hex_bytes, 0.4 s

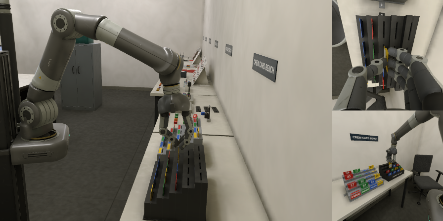R 55 376 1001, 17 99 -1, 98 -17 -8, 0, tips 0 -12 175, 30 9 178, 0 9 177, -30 9 177. Base. Camera 567, 1 26 97, 100 -2 0

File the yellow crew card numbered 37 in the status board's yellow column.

B2781F740800800800FFF800800800800800800800800800800800800800800800
